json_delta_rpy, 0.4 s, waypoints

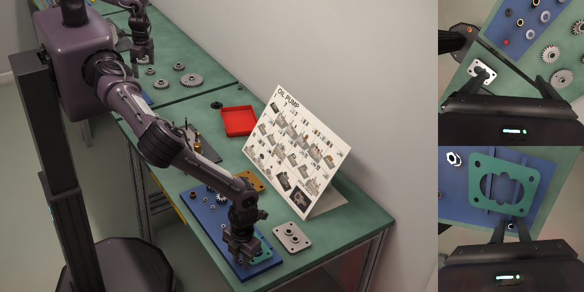R 276 -598 15, 0 0 -100, 32 -95 0, 27. L 370 352 172, 0 0 -100, 81 58 0, 110. Base. Camera -247 -1406 1256, 37 68 -63, 87 -49 0

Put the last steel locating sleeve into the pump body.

{"right": {"position": {"x": -0.2, "y": 0.1, "z": 0.2}, "rotation": {"roll": 0.0, "pitch": 0.0, "yaw": -0.2}, "grip": 0.00}, "left": {"position": {"x": 0.3, "y": -0.3, "z": 0.0}}, "base": {"forward": -0.2, "left": 0.0, "turn_left": 0.0}}
